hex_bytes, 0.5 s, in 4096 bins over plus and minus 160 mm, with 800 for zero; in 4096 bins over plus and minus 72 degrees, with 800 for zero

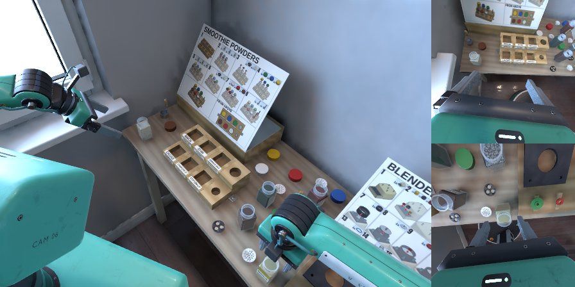R 162 697 242, 0 100 0, 70 0 -71, 63. L -293 557 570, 52 79 33, 53 0 -85, 110. Base. Camera 1624, 2 75 66, 100 -2 0

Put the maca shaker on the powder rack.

7C0819A4280380A83455F800800800800800800000800800800
